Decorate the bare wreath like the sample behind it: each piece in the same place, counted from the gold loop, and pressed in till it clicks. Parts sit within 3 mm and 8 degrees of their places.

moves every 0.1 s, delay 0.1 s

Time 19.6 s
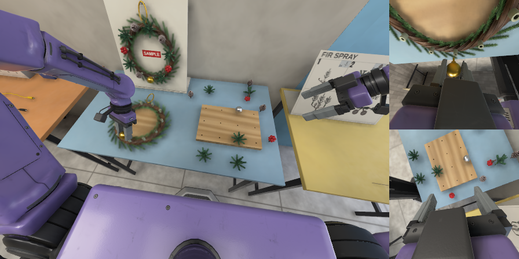C559 R595586325446582519534500594094e635559233 L426624316477590463585499447035e433509283

R499500497500480501500
R499500497500482500500
R499500497500484500500
R499500498500488500500
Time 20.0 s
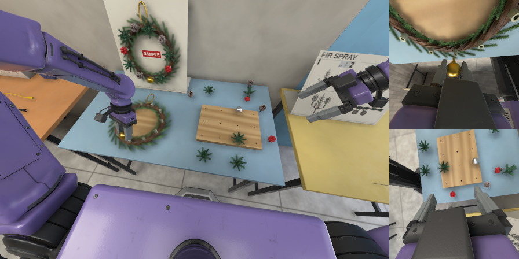C559 R595586324443582507512500599094e633555238 L426624316477590463585499447035e433509284

R500500499500492500500
R500500499500495500500
hold
hold
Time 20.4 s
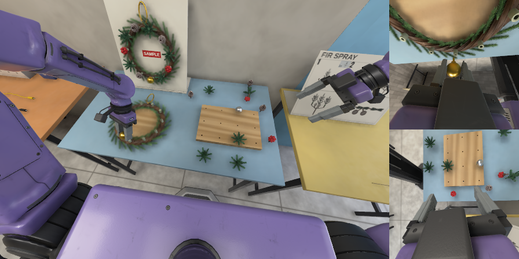C559 R595586324443582501502500600094e632552240 L426624316477590463585499447035e433509284

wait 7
L501502500499500501500
L501503500498500502500
L501504500497501503500
L501504500497500502500
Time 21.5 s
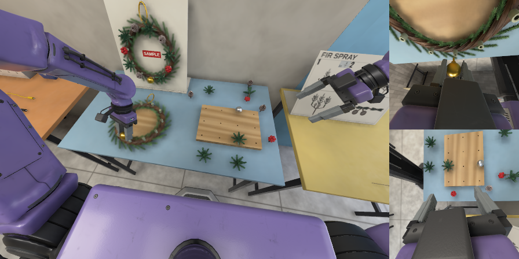C559 R594586324443582501502500600094e633552240 L426625316476589462585500447035e434510285

L500504500498500502500
L500505500
L500505500
L500505500
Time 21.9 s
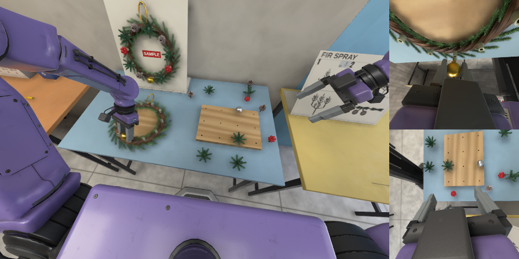C559 R594586324443582501502500600094e632552240 L426626316474588460585500447035e436511287

L500500500
hold
hold
hold
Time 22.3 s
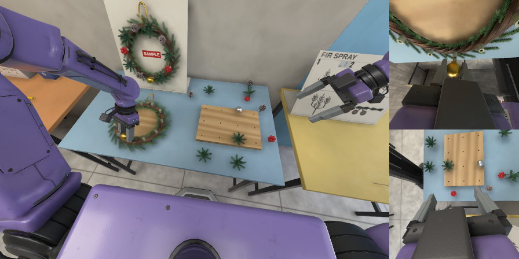C559 R594586324443582501502500600094e632552241 L426626316474588460584501446035e436511288

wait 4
L500502500
hold
L500503500
hold
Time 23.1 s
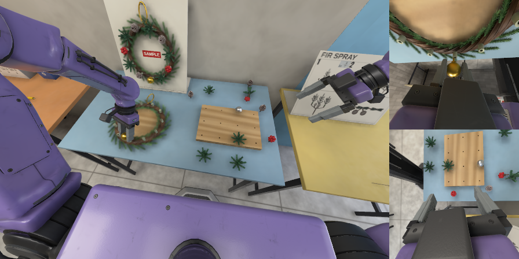C559 R594586324443582501502500600094e632552241 L426627316474588460584501447035e436511288

hold
L499502500500500499500
hold
L499503500
hold
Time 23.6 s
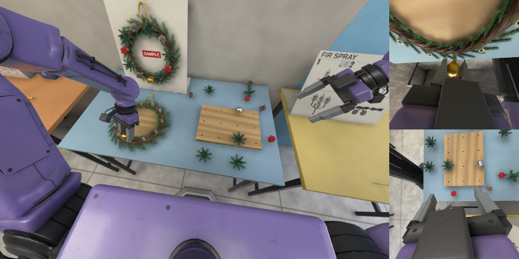C559 R594586324443582501502500600094e632552241 L426627316474588459584500446035e436511288

hold
hold
hold
L499502500
L500502500
hold
L500501500
L501501500
hold
hold
L500501500
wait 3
L500501500
hold
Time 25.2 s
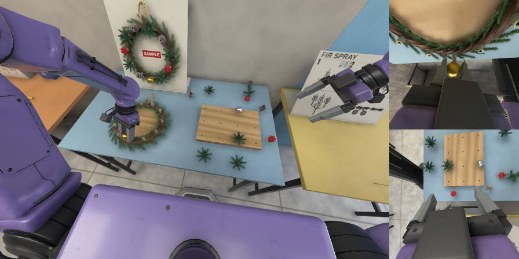C559 R594586324443582501502500600094e632552240 L427627316474588460585500447035e436511288

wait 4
L500501500
hold
L500501500
L500501500
L499501500
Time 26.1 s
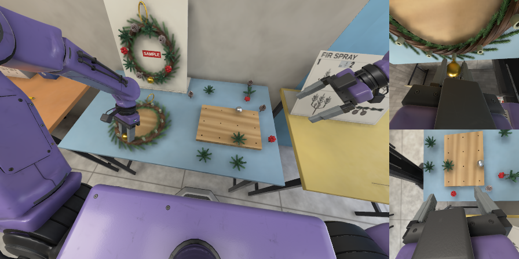C559 R594586324443582501502500600094e632552240 L427627316474588460584500447035e436512288

L499501500
hold
L500501500
hold
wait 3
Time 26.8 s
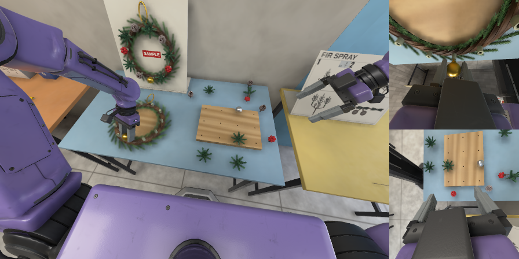C559 R594586324443582501502500600094e632552240 L427628316474588460584500447035e436512288

L500502500
L499504500
L499505500
L499505500
L500505500
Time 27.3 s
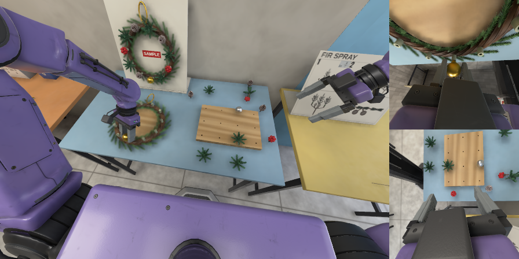C559 R594586324443582501502500600094e632552240 L427629316474588459585500447035e436512289

L500506500
L500506500
L500506500
hold
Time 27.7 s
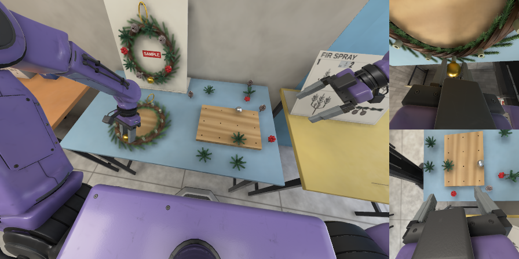C559 R594586324443582501502500600094e632552241 L426630316474588459584500446035e436513291

L500505500
hold
L500504500
hold
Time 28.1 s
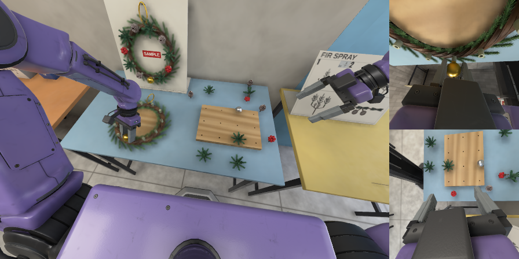C559 R594586324443582501502500600094e632552241 L426630316474587459584500446035e436513291

hold
hold
hold
hold
L501505500
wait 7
L500501501500500500500
hold
L500500500
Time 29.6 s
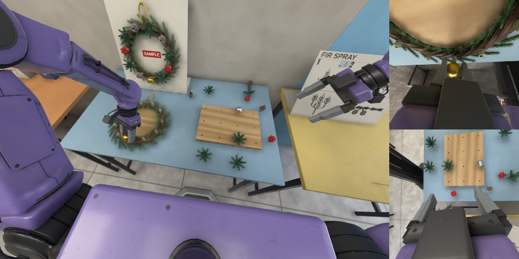C559 R594586324443582501502500600094e632552241 L426630316474587459584500446035e437513291

L500499500
hold
hold
L500499500501500500500
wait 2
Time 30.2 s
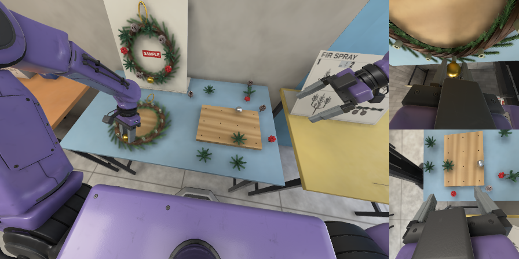C559 R594586324443582501502500600094e632552240 L426630316474587459584500446035e436513290

hold
hold
L500500500500500500514
hold
hold
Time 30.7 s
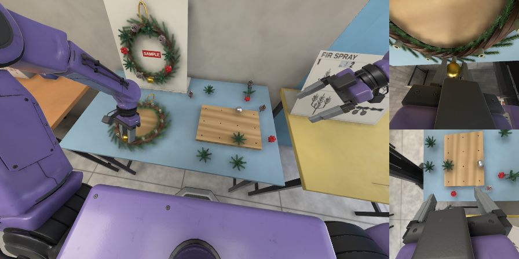C559 R594586324443582501502500600094e632552240 L426630316474588460584500446046e436513290

hold
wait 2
L499496500
L499491500
L500480500
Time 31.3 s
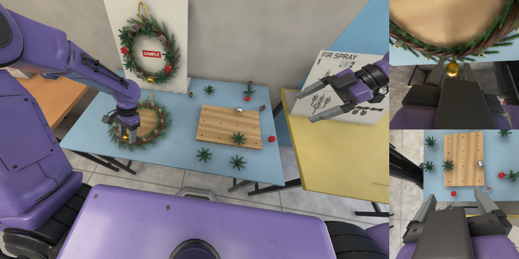C559 R594586324443582501502500600094e632552240 L426629316474588460584500446049e436513290

L501470500
L503458500501501499500
L506450500502503497500
L515449498504506495500
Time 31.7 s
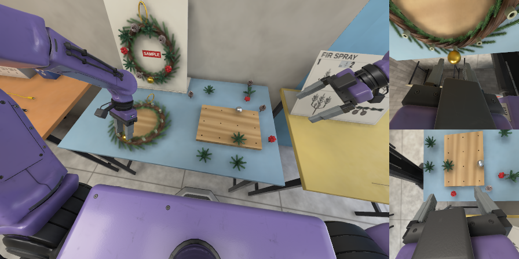C559 R594586324443582501502500600094e632552240 L427619316475588460584500446049e436509283

L523453496505507494500e492482456
L520468496504506496500e477491470
L512483498e459502488
L504495500e446512501
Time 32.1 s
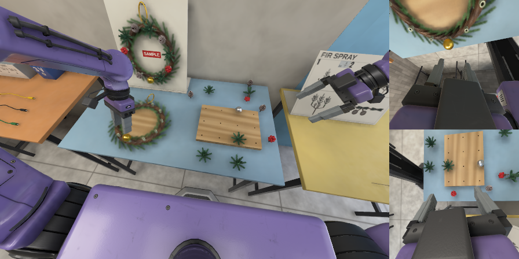C559 R594586324442582501502500600094e632552241 L433604315477592467580499440049e433503270

Le442519507
Le442525509
Le444529510
Le447533510
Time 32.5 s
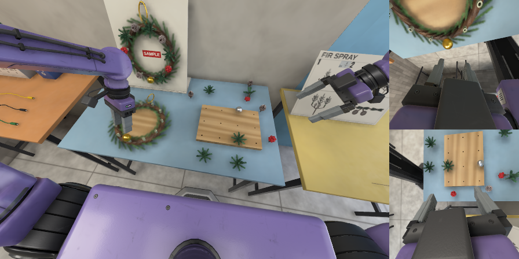C559 R595586324443582501502500600094e633552240 L434604315477592467580498440049e415507270

Le451536511
Le456539511
Le460541511
Le465542511
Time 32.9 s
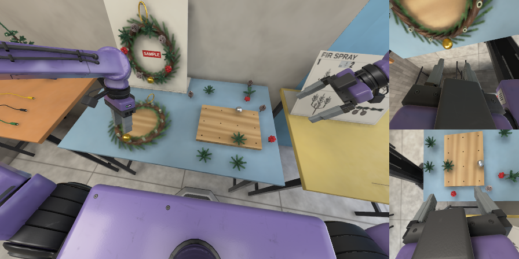C559 R595586324443582501502500600094e633552240 L434604315477592467580498440049e398519274

L500500500500500500536e470542510
L512499498502502498500e481531510
L531497494504505496500
L549496490506507494500e510497514
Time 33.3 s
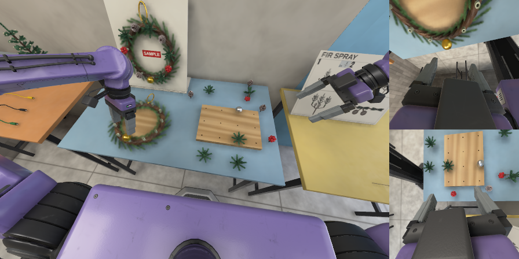C559 R595586324443582501502500600094e633552240 L436603315478592469579498439085e388532277

L559497488507509493500
L562498488507509492500
L562499488507509492500e526487518
L561500487507509491500
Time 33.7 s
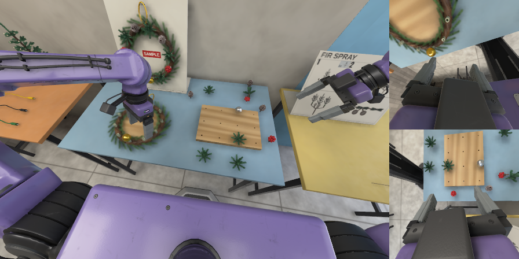C559 R594586324443582501502500600094e632552240 L454603312481596478572498431085e392530282

L562500485507509491500
L562500485507510491500e532487518
L562500485507510492500
L562501487507510491500
